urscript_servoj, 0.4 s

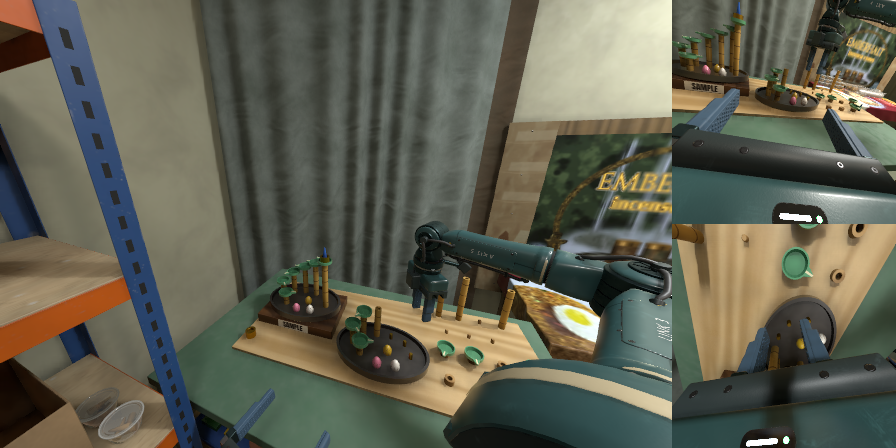R joints 65 94 -65 98 -88 90 -56, 351 -534 134, 0 0 -100, -87 49 0, 41. L joints 28 22 -73 111 155 7 57, 344 -156 111, 33 -94 7, -94 -33 0, 110. Torso joints 357. Base. Head -38 18. Camera 103 -57 529, 75 -58 -31, -61 -79 0
servoj([1.1354, 1.6415, -1.1302, 1.7188, -1.5399, 1.5689, -0.9746]) # right
rq_move(159) # right
servoj([0.4827, 0.3833, -1.2737, 1.9456, 2.7099, 0.1167, 1.0023]) # left
rq_move(0) # left
set_torso([0.357])
set_base([0.000, 0.000, 0.0000])
set_head([-0.6618, 0.3129])

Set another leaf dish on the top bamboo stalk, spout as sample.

servoj([1.1393, 1.8227, -1.2333, 1.7562, -1.4875, 1.4686, -1.4062]) # right
rq_move(143) # right
servoj([0.4852, 0.3837, -1.2752, 1.9483, 2.7112, 0.1207, 1.0029]) # left
set_torso([0.356])
